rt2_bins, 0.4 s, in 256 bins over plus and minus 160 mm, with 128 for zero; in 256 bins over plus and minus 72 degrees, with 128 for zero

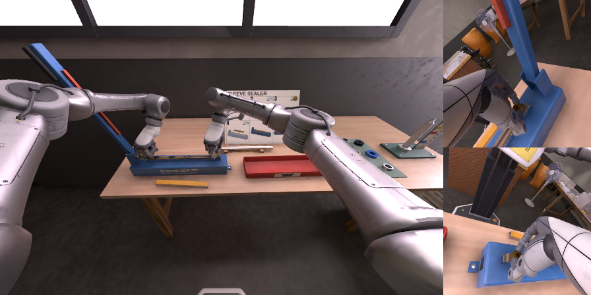R 635 26 91, 0 0 -100, -90 43 0, 4, tips 17 37 122, 18 66 123, 7 48 68, -11 47 60. L 625 322 91, 0 0 -100, 90 -43 0, 4, tips 17 -36 122, 20 -65 123, 7 -48 67, -11 -47 60. Base. Head 0 40. Camera 143 1 553, 76 0 -65, 0 -100 0

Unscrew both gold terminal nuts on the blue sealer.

0 128 128 128 128 128 116 243 128 116 132 126 140 134 128 128 128 128 128 128 127 128 128 128 128 116 241 127 140 132 127 116 134 128 128 128 128 128 128 128 128 128 128 128
